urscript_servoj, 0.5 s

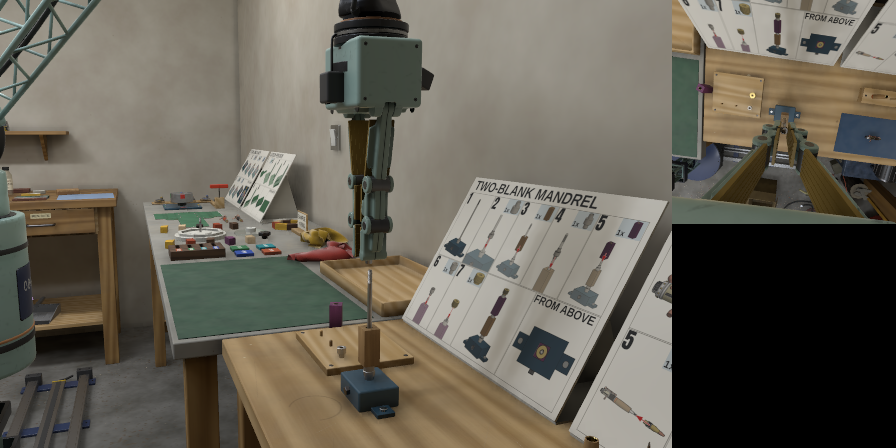R joints 51 54 57 0 68 -52, 667 -780 213, 0 1 -100, 1 -100 -1, 13. Torso joints 176. Camera 394 -1458 346, 32 94 -15, 95 -32 0
servoj([0.8876, 0.9506, 1.0029, 0.0055, 1.1912, -0.9012])
rq_move(236)
set_torso([0.176])

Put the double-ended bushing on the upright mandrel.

servoj([0.8867, 0.9534, 1.0087, 0.0011, 1.1805, -0.8992])
rq_move(250)
